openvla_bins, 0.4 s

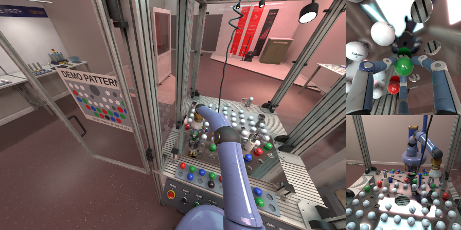R 175 144 918, -2 73 69, -98 12 -16, 38, tips 0 -27 146, 25 14 146, -22 12 145. Base. Head 20 39. Camera 778, 0 -78 -63

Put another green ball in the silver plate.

128 133 134 129 127 128 41 128 128 128 128 128 128 128 128 128 128 128 128 128 128
